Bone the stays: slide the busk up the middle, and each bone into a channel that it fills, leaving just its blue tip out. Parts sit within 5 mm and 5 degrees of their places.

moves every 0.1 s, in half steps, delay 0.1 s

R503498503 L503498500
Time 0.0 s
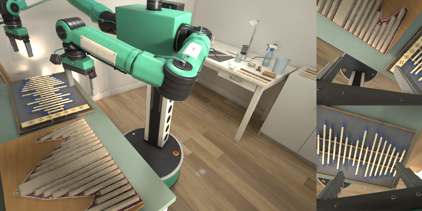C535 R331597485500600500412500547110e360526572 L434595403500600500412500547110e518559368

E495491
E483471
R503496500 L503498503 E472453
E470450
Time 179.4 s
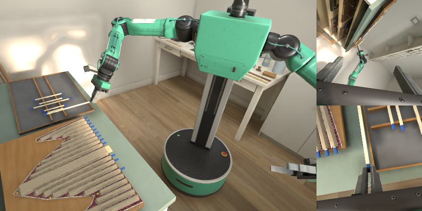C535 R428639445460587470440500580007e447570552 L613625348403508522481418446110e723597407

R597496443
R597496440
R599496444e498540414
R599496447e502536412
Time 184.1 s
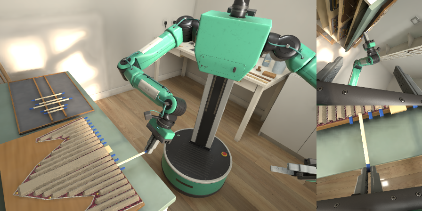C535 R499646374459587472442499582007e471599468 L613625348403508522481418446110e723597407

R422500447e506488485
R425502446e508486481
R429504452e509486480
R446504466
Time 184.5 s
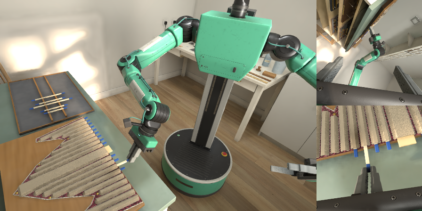C535 R484646363459587472442500582007e471595465 L613625348403508522481418446110e723597407

R468502483
R486502495
hold
hold
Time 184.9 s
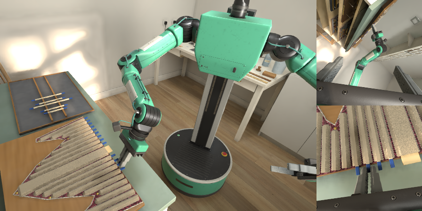C535 R476646358459587471442500582007e472594463 L613625348403508522481418446110e723597407

R501502503500500500514
R501502503500500500509
R501502503
hold
R502494504
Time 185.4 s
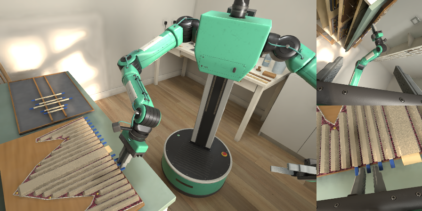C535 R476647358459587472442500582016e472594463 L613625348403508522481418446110e723597407

R507478507
R509460516
R486460534
R457468556
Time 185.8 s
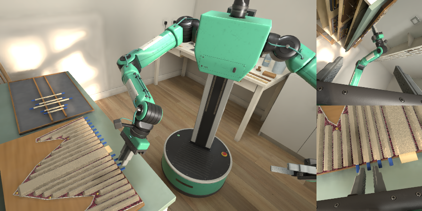C535 R477643359459587471442500582016e471593464 L613625348403508522481418446110e724597407

R438482576e447488570
R431490586500498500500
R431496584
R434498579
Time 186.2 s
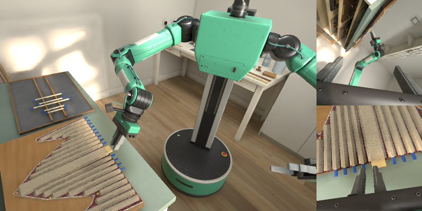C535 R466638374459586471442500581016e460590479 L613625348403508522481418446110e723597407

R431498579
R431500584e464484584
R430500588e467478587
R433498587
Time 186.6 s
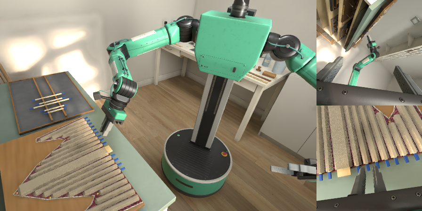C535 R451638391459587471441500581016e451588498 L613625348403508522481418446110e723597407

R434500586
R435502584500498500500
R435500581
R433500580
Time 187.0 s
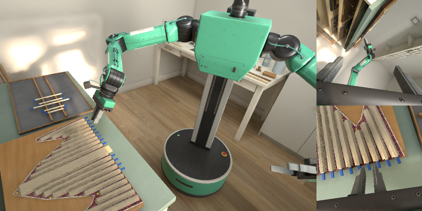C535 R437638409459586470441500581016e447584518 L613625348403508522481418446110e723597407

R432496582
R434496583e498464574
R435498581
R435500581
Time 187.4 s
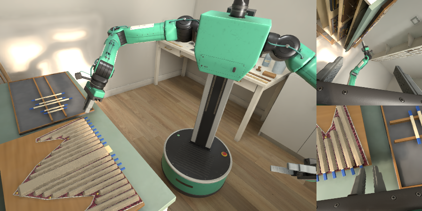C535 R422638427459586470440500580016e445577536 L613625348403508522481418446110e723597407

R430502588500498500500
R428500591
R432502592
R435504589
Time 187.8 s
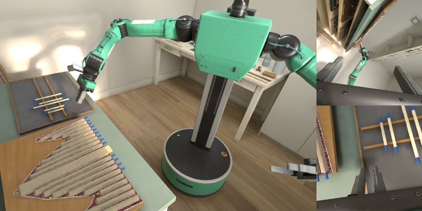C535 R407639446460587470440500580016e447570551 L613625348403508522481418446110e723597407

R441512583
R443518577
R453520562
R463518547
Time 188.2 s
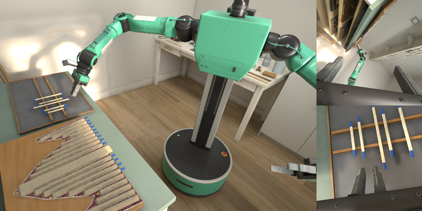C535 R393641464460586470440500580016e450564561 L613625348403508522481418446110e723597407

R482510526
R496502509
hold
hold
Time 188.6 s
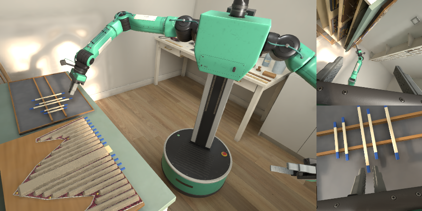C535 R388644470460586470440500580016e451563563 L613625348403508522481418446110e723597407

hold
hold
R503498499500498500500
hold
R503496499500500500500
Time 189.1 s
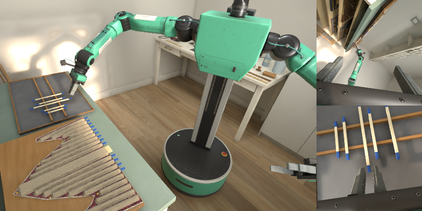C535 R388644470460587470439500579016e451563563 L613625348403508522481418446110e723597407

hold
R502498501
hold
R502506501
R501520498
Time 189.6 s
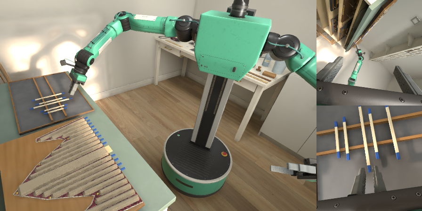C535 R388644470460587470439500579016e451563563 L613625348403508522481418446110e723597407

R499532497
R499536497
R501530498
R502516501
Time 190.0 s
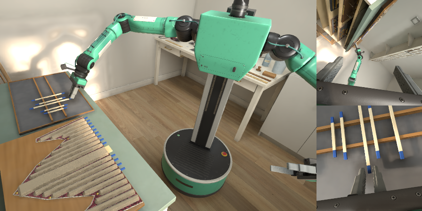C535 R388651469460587470439500579016e450565561 L613625348403508522481418446110e723597407

R503504502
hold
R502498501
hold
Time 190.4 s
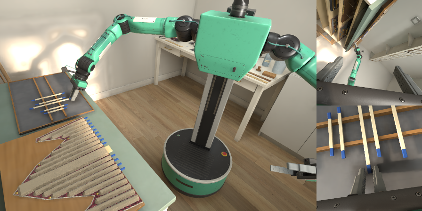C535 R388653469460587470439500579016e450566560 L613625348403508522481418446110e723597407

R500498500500500500484
hold
hold
hold
R503488502
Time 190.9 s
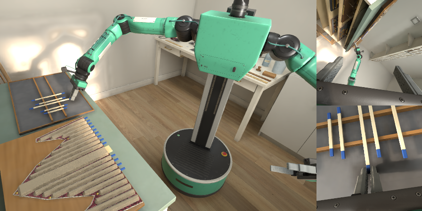C535 R388653469460587470439500579007e450566560 L613625348403508522481418446110e723597407

R503474502
R511452495
R526430479
R549432461500502500500
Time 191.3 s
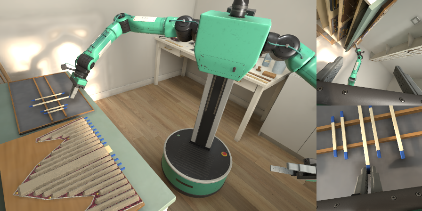C535 R389648468460587470439500579007e450564562 L613625348403508522481418446110e723597407

R572458445
R587482436500502500500
R589496437500502500500
R589500437500502500500e488526458
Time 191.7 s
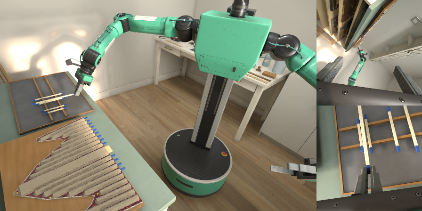C535 R403638457460587471440500580007e450565560 L613625348403508522481418446110e723597407

R589500437500502500500e487524452
R589500437500502500500
R590502436500502500500
R591502438500502500500
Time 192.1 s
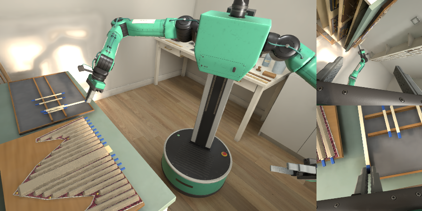C535 R422639443459587471442499581007e447571550 L613625348403508522481418446110e723598407

R588502442500502500500
R588502439498502499500
R588502434498502499500
R589500433500502500500e505538404
